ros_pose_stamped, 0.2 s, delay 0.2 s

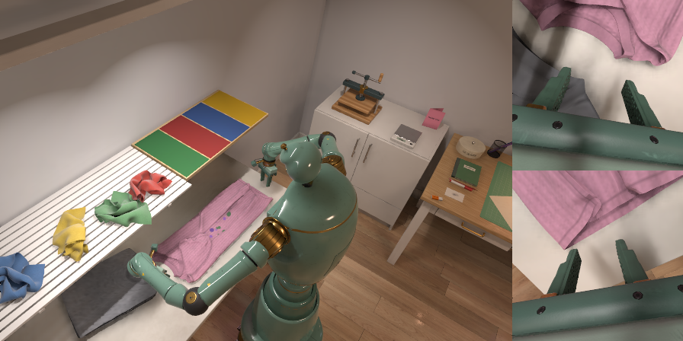R 412 -291 863, -6 16 -99, 93 -35 -11, 47. L 438 447 859, 6 -40 -92, -98 -20 2, 68. Base. Camera -282 897 2302, 38 -60 -70, -80 -60 8
right_pose: {position: {x: 0.4124, y: -0.2908, z: 0.8634}, orientation: {x: -0.820, y: -0.566, z: -0.020, w: 0.081}}
right_gripper: {position: 0.0469}
left_pose: {position: {x: 0.4380, y: 0.4466, z: 0.8592}, orientation: {x: 0.758, y: -0.619, z: 0.151, w: 0.139}}
left_gripper: {position: 0.0678}
base: {forward: 0.0000, left: 0.0000, turn_left: 0.000}

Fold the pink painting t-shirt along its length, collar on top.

right_pose: {position: {x: 0.4202, y: -0.2781, z: 0.8514}, orientation: {x: -0.864, y: -0.501, z: -0.009, w: 0.052}}
right_gripper: {position: 0.0419}
left_pose: {position: {x: 0.4612, y: 0.3837, z: 0.8595}, orientation: {x: 0.763, y: -0.619, z: 0.145, w: 0.121}}
left_gripper: {position: 0.0538}
base: {forward: 0.0001, left: -0.0002, turn_left: 0.000}
